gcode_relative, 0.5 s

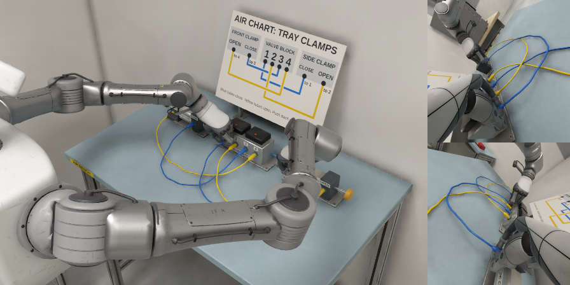R 775 -213 44, 22 -1 -98, 8 100 1, 0, tips 18 41 122, 20 62 123, 7 49 68, -11 46 60. L 774 60 44, 34 1 -94, -7 100 -1, 0, tips 18 -41 123, 19 -62 123, 7 -49 68, -11 -47 60. Base. Camera -166 -793 1021, 57 55 -61, 67 -74 -3

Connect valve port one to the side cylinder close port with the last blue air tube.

T1 G91 G1 X-0.4 Y0.1 Z0.3 A0.0 B0.0 C0.0 S1.1
T1 M100 (thumb) -2.2 -26.4 13.0
T1 M100 (index) -4.0 23.1 14.1
T2 G91 G1 X-0.8 Y0.2 Z0.5 A0.0 B0.0 C0.0 S1.3
T2 M100 (thumb) -3.3 28.6 13.4
T2 M100 (index) -4.9 -24.3 14.6
M100 (base) -0.3 0.1 0.0
